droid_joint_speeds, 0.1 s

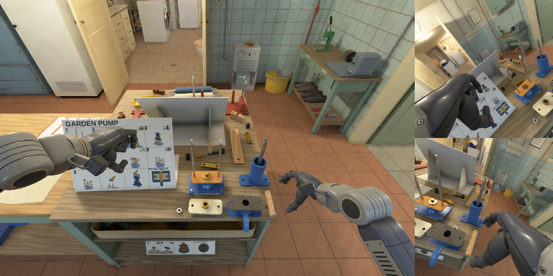R joints 96 41 -94 116 45 -62 25, 445 -256 162, 9 32 -94, 99 -10 6, 84, tips 15 -3 125, 24 96 125, 7 96 125, -10 40 66, -22 39 60. L joints 82 99 -89 126 68 -37 44, 458 207 330, 25 -18 -95, -92 26 -29, 20, tips 17 -23 106, 17 -72 108, 6 -43 74, -10 -40 66, -21 -39 60. Torso joints 670. Base. Head 0 43. Camera 115 1 717, 73 0 -68, 0 -100 0

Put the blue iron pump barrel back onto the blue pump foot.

[-0.01, 0.00, 0.00, 0.00, -0.01, 0.00, 0.00, 0.11, -0.001, -0.016, -0.001, 0.001, 0.027, 0.000, 0.000, 0.014, 0.000, 0.000, 0.000, 0.011, 0.000, 0.000, 0.000, 0.00, 0.00, 0.00, 0.00, 0.01, 0.01, -0.01, 0.79, 0.000, 0.000, 0.000, 0.000, 0.000, 0.000, 0.000, 0.000, 0.000, 0.000, 0.000, 0.000, 0.000, 0.000, 0.000, 0.000, 0.000, 0.000, 0.00, 0.00, 0.00]
